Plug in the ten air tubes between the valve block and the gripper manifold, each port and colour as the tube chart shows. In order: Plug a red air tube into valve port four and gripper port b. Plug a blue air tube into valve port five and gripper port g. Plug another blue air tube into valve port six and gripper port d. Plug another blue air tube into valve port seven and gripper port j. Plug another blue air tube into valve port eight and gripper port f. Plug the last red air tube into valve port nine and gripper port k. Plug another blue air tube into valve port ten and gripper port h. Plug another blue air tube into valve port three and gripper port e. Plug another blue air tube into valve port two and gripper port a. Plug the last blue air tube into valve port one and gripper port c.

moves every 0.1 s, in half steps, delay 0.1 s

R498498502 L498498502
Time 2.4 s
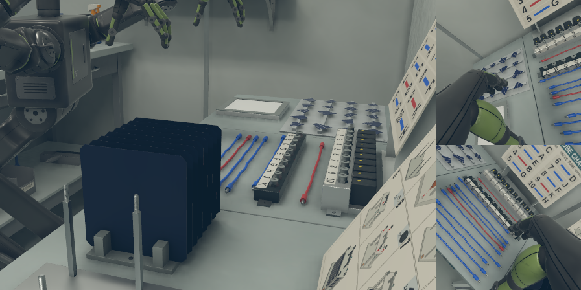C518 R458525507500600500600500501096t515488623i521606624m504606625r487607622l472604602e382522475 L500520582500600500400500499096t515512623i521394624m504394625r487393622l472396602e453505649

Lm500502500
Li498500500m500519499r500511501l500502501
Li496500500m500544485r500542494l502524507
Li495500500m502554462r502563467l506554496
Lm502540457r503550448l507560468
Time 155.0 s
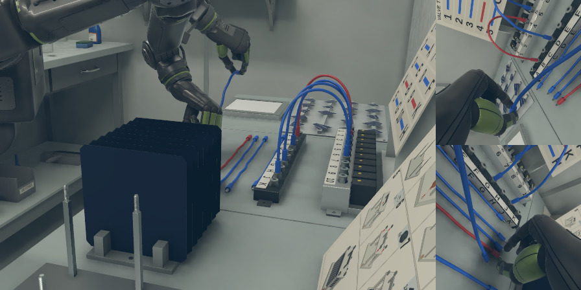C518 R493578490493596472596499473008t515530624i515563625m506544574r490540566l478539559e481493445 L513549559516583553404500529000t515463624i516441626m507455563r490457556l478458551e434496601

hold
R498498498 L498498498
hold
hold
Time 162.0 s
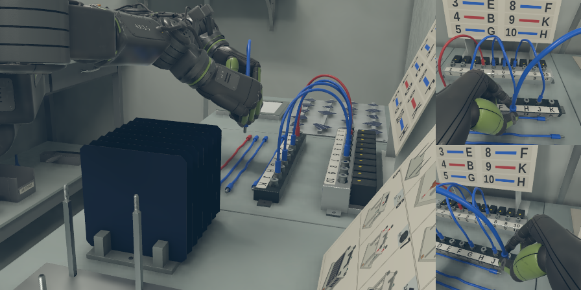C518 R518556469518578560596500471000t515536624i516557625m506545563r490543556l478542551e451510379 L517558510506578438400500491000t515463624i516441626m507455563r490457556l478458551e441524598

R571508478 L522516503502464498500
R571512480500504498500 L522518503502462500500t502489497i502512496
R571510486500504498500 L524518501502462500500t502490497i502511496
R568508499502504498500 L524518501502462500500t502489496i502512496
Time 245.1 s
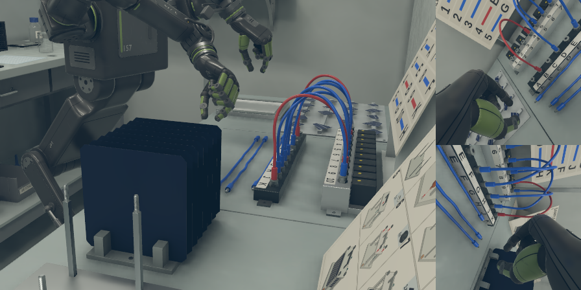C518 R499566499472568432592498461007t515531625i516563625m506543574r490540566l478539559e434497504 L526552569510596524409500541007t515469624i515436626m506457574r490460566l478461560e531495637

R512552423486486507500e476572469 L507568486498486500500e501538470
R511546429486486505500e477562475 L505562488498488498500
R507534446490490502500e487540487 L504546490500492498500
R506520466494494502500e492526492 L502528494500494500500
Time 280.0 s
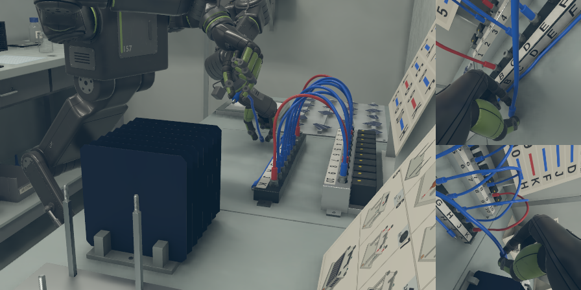C518 R511547486485583446596500473000t515536624i516557626m507545563r490543556l478542551e422500498 L530592556508596528403500526008t514470624i515437625m507457574r490459566l479460559e524514617

hold
Lt501497500i500502500
Lt501496500i500503500
Li500503500
Lt500497500i500504500
Lt500497500i500504500
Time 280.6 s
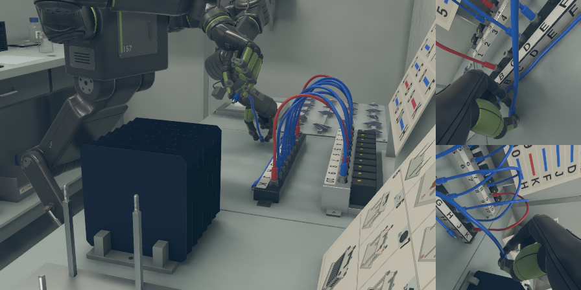C518 R511547486485583446596500473000t515536624i516557626m507545563r490543556l478542551e422500498 L530592556508596528403500526003t515466624i516439625m507457574r490459566l479460559e524514617

Lt500497500
Lt500499500i500501500
Lt500494498i501507498m500500499r500500498l500500499
Lt501487495i502513495m500500497r500500497l500500497
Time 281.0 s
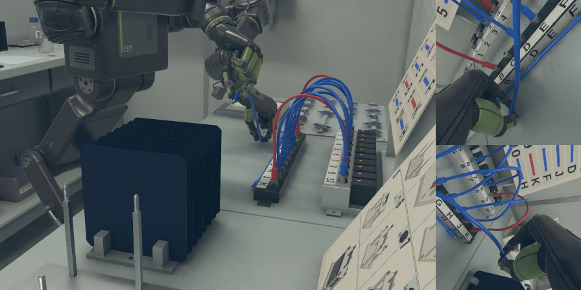C518 R511547486485583446596500473000t515536624i516557626m507545563r490543556l478542551e422500498 L530592556508596528403500526001t515465624i516442625m507457574r490459566l479460559e524514617

Lt502485494i503516493
Li503515494m500500497r500500497l501500498
Lt502484495m500500497r500500497l501499498
Lm500500497l501499498
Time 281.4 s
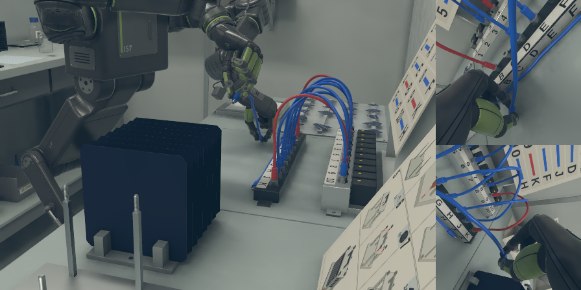C518 R511547486485583446596500473000t515536624i516557626m507545563r490543556l478542551e422500498 L530592556508596528403500526000t516464623i517443625m507457570r490460563l479460556e524514617

Lm500500497r500500497l500500498
Li502515494m500500497l500500498
Lm500500497r499500497l500500498
hold
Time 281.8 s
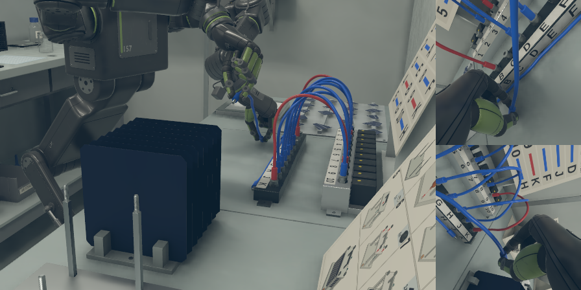C518 R511547486485583446596500473000t515536624i516557626m507545563r490543556l478542551e422500498 L530592556508596528403500526000t516463624i517443625m507457566r490460559l479460553e524514617

Lm500500497r500499498l500499498
hold
R500498508504502498500 L500496504496500500500
R501498516510502496500 L500490504492500500500m500498499r499499499
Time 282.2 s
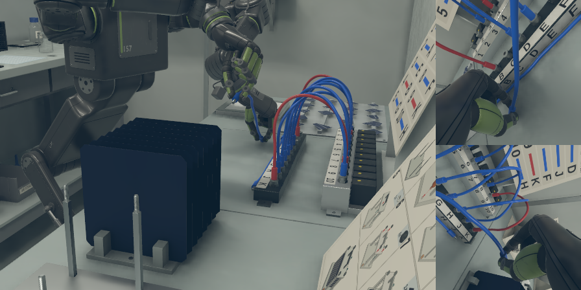C518 R511547486485583447596500473000t515536624i516557626m507545563r490543556l478542551e422500498 L530592556507596527403500526000t516463624i517443625m507456563r490459557l479459551e525514617

R503498528518504493500 L500482504486500503500
R506498538525506489500 L500476506480500505500
R508498544529506487500e498502498 L502470508476500507500r500499499
R508500544531506486500 L502468510474500507500
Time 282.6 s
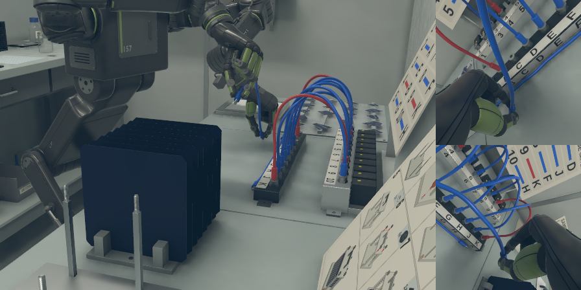C518 R513548495491593465595498468000t515536624i516557626m507545563r490543556l478542551e421501498 L530587556503599511403500526000t516463624i517443625m507455563r490458556l478459551e529511624

R508500546531506484500 L507464514472502507500
R506502546531508484500 L509462520472502507500
R506500546533508486500 L511460523474500507500
R506502544533506486500 L511460523474500507500
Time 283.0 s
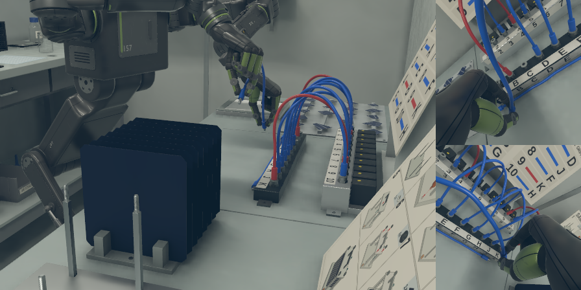C518 R515549505500599490593496463000t515536624i516557626m507545563r490543556l478542551e419503496 L532579559498600491404500527000t516463624i517443625m507455563r490458556l478459551e534509638

R508502544531506486500 L513458523474500507500
R508502546531508486500 L513458523474500507500
R506502546533506484500 L513460523474502507500
R506504544533506484500e488516495 L511460523474502507500e507496570
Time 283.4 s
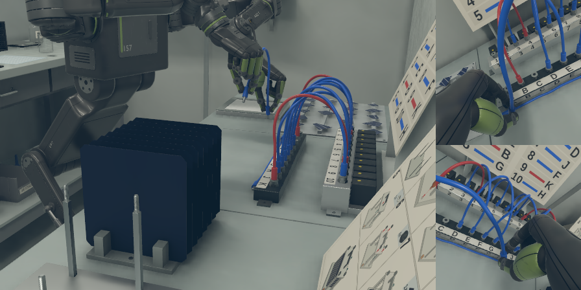C518 R517550516511598514590496457000t515536624i516557626m507545563r490543556l478542551e417508495 L535570563493596472404501527000t516463624i517443625m507455563r490458556l478459551e538508654

R506504544531508486500 L511460523474500507500
R506504546531508486500 L511460523474500507500t503485494
R506504546533506484500 L513460523474502507500
R506504544531506484500 L513460523474502507500
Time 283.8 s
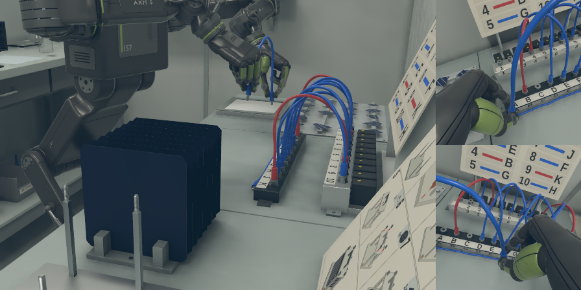C518 R519551525521592533588497452000t515536624i516557626m507545563r490543556l478542551e415512494 L537563567488589456404501528000t516463624i517443625m507455563r490458556l478459551e538509669

R506504544531506486500 L511462521474500507500
R506506542529506487500 L509464520476500507500
R504504534523504489500 L509472516480500505500
R501502522516504493500 L505480512486500503500
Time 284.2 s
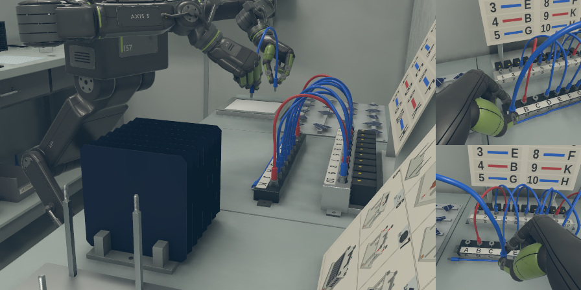C518 R521552534531580551586499448000t515536624i516557626m507545563r490543556l478542551e414518493 L539555570484580442404501528000t516463624i517443625m507455563r490458556l478459551e536511681

R501500512508502496500 L502490506
hold
hold
hold
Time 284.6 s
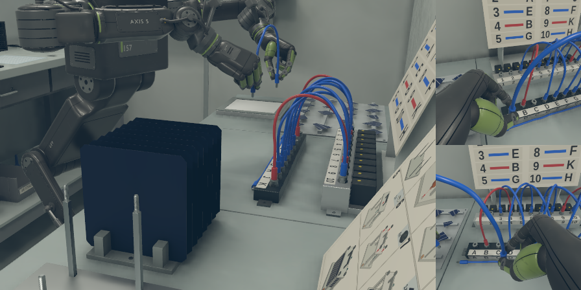C518 R521552535533578553585500447000t515536624i516557626m507545563r490543556l478542551e413519493 L540554571483578440404501528000t516463624i517443625m507455563r490458556l478459551e536512683

hold
L498496502
L496498500
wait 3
R502502506500506500500 L510500498
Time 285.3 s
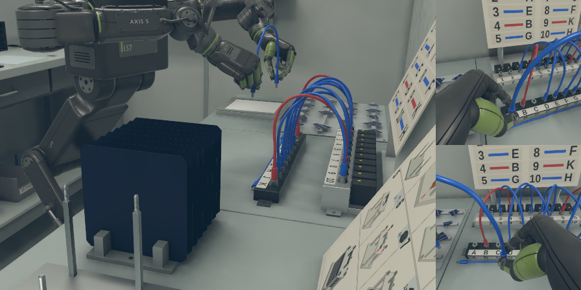C518 R521552535533578553585500447000t515536624i516557626m507545563r490543556l478542551e413519493 L540554570483578440404501528000t516463624i517443625m507455563r490458556l478459551e536512683

R509506514500512500500 L524502495500502500500e500494494
R519514525498522502500e538502508 L542508490
R526518533498530502500e551502512 L557510483500502500500
R530518535498536500500t501512496i503486495 L567514481
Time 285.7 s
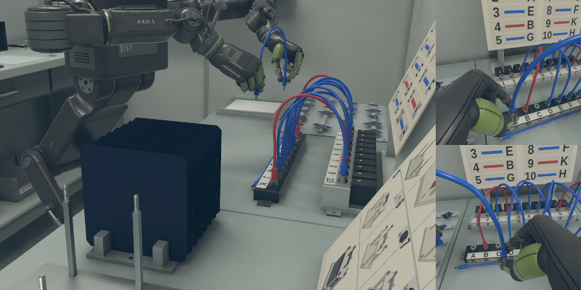C518 R526555539540579547576500435000t515536624i516557626m507545563r490543556l478542551e421519495 L548556568482578440404501529000t516463624i517443625m507455563r490458556l478459551e536512681

R532522534496538500500t500511497i502487496 L567514481500502500500
R532520536496538498500t501512496i502486495 L567514481500502500500
R530520539498538498500t501515495i502484494 L565512477500502500500
R530520539498538500500t501513496i502486495 L559512469e506498458
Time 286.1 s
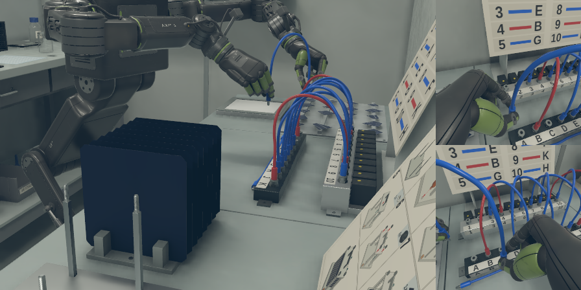C518 R533560546552579532555498416000t515536624i516557626m507545563r490543556l478542551e437523502 L563559563481578441405500531000t516463624i517443625m507455563r490458556l478459551e538513675

R532520536498538500500t502515495i503484494e583510554 L552512459500502500500
R534520532498536500500t501513496i502487495e581510562 L548510450
R535520528498536500500t502512497i502488496e577512568 L543512444
R537522526496538502500e572514571 L541516442500502500500
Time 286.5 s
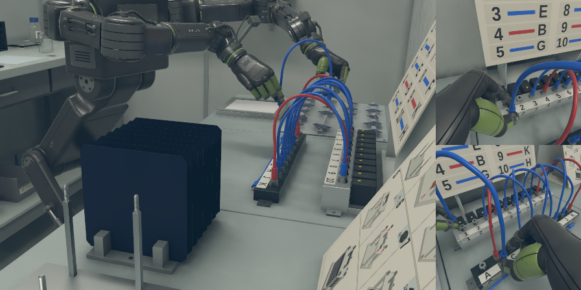C518 R543566553559580514526497403000t515536625i516557626m507545563r490543556l478542551e454526514 L576563551479578441405500533000t516463624i517443625m507455563r490458556l478459551e539513662

R541518524496538500500t501513496i502487495e568516579 L539512442
R539520522498534500500t502515495i503484494e558520577 L532514450
R537520518498530500500t501513496i502486495e548518574 L524514461500500498500
R527528511498522500500t501511496i502487496e531528557 L513524473
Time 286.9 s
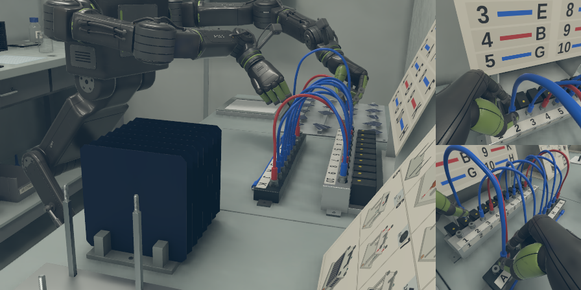C518 R551570557560580499504496400000t515536625i516557626m507545563r490543556l478542551e466530531 L583567542479578442406500534000t516463624i517443625m507455563r490458556l478459551e538518648

R518528507498514498500e516538541 L505520484
R508524502 L500518492
R504516500500502500500 L498510494
R500506498t501512496
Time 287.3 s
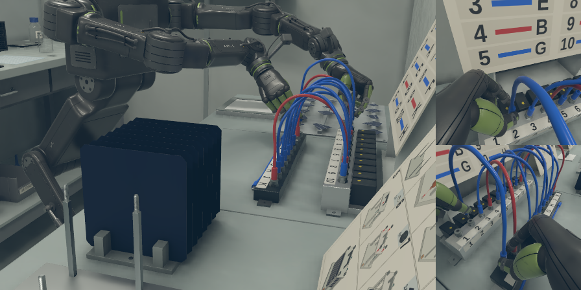C518 R554576557560580494497495400000t515536624i516557626m507545563r490543556l478542551e469535536 L584571539479578441406500534000t516463624i517443625m507455563r490458556l478459551e537521644

hold
L496498500
Lt503485495
hold
R498498498
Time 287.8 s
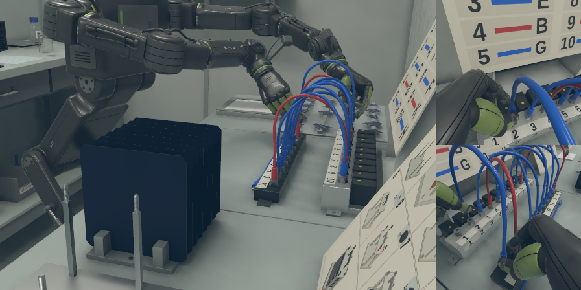C518 R554576557560580494497495400000t515536624i516557626m507545563r490543556l478542551e469535537 L584571539479578441406500534000t517464624i517443625m507455563r490458556l478459551e537521644

hold
L494496498
hold
hold
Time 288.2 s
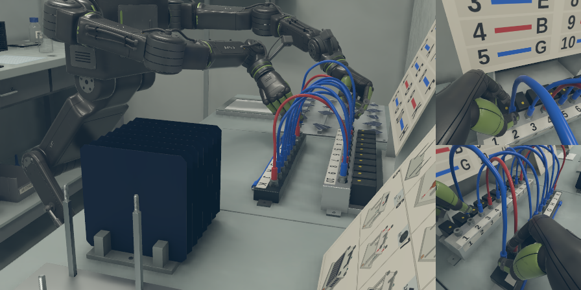C518 R554576557560580494497495400000t515536624i516557626m507545563r490543556l478542551e469535537 L584571539479578441406500534000t517464624i517443625m507455563r490458556l478459551e537521644

hold
hold
hold
hold
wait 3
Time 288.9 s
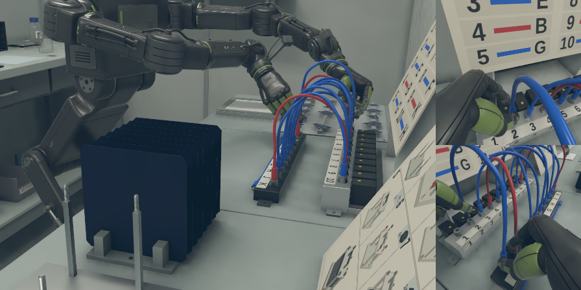C518 R554576557560580494497495400000t515536624i516557626m507545563r490543556l478542551e469535537 L584571539479578441406500534000t517464624i517443625m507455563r490458556l478459551e537521644

hold
hold
hold
hold
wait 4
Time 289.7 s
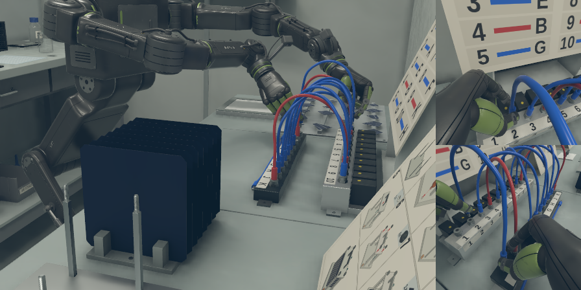C518 R554576557560580494497495400000t515536624i516557626m507545563r490543556l478542551e469535537 L584571539479578441406500534000t517464624i517443625m507455563r490458556l478459551e537521644

hold
hold
hold
hold
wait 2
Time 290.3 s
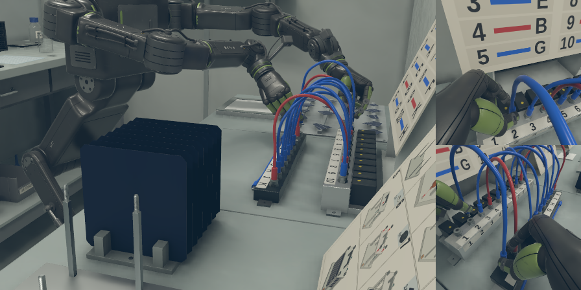C518 R554576557560580494497495400000t515536624i516557626m507545563r490543556l478542551e469535537 L584571539479578441406500534000t517464624i517443625m507455563r490458556l478459551e537521644

hold
hold
hold
hold
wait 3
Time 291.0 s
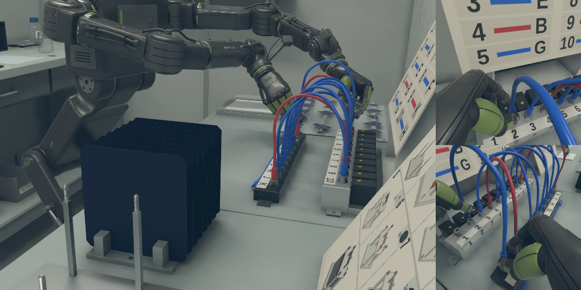C518 R554576557560580494497495400000t515536624i516557626m507545563r490543556l478542551e469535537 L584571539479578441406500534000t517464624i517443625m507455563r490458556l478459551e537521644

hold
hold
hold
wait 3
R498502500498500504500 L496502500504500498500
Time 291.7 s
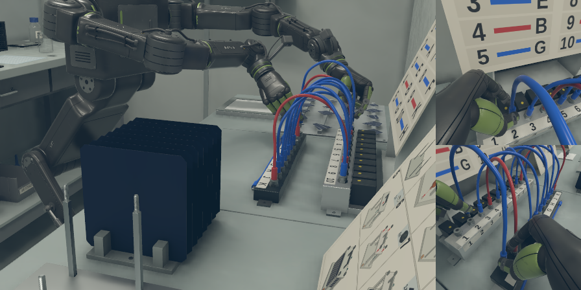C518 R554576557560580494497495400000t515536624i516557626m507545563r490543556l478542551e469535537 L584571539479578441406500534000t517464624i517443625m507455563r490458556l478459551e537521644

R498506498498500510500 L496508500506500496500
R498510498498498508500 L494510500504500496500
R498510498 L494510500
R496510500 L496510500
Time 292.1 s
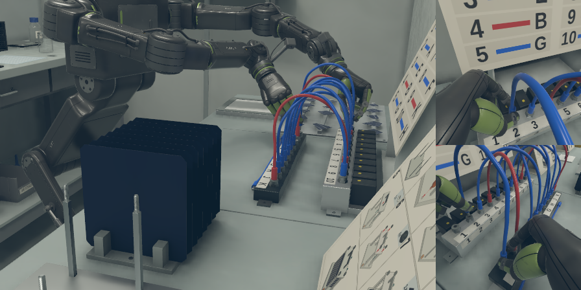C518 R554579557556583494498494400000t515536624i516557626m507545563r490543556l478542551e469536538 L583574539481580444406501534000t517464624i517443625m507455563r490458556l478459551e537521643

R496506500 L496508498
hold
hold
R498500500
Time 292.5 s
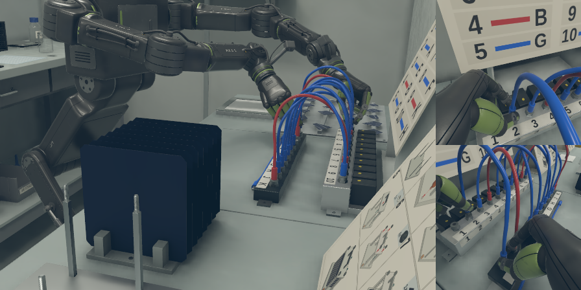C518 R554579557556583494498494400000t515536624i516557626m507545563r490543556l478542551e469536538 L583575539481580443406501534000t517463624i517443625m507455563r490458556l478459551e537522643

hold
R498500500
Rt500514495i503485494
Rt501519493i504480492 L496500500t502481492i502518492
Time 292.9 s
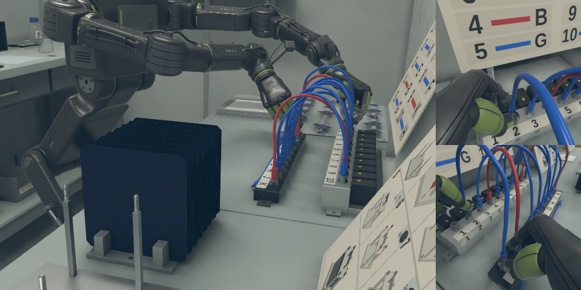C518 R554580557556583494498494400000t515536624i516557626m507545563r490543556l478542551e469536538 L583575539481580444406501534000t517463624i517443625m507455563r490458556l478459551e537522643

Rt502527488i505472486m500500501r500500501 Lt504470486i505528486m500501501
R498500498t501521492i501478490m500501500r500501500 L496502500t504467483i506531483
R498502496t502519493i499480491 L496504502
R498506496t504522491i501476489 L496508500m500499500r500499500
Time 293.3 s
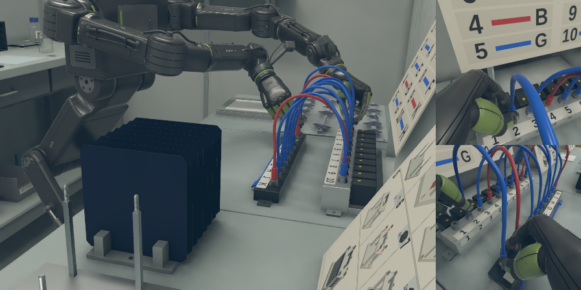C518 R554580557556583494498494400000t514537624i522556626m507546563r490543556l478542551e469537538 L583575539481580443406501534000t517462623i516443625m507456563r490458556l478459551e537522643

R498510496t505526489i500473487m500499500 L496512500i507532483
R498512496t506529487i500470484 L496514500
R498514498t507532485i504467482 L496514500
R498512500t507535482i507464480 L496514500
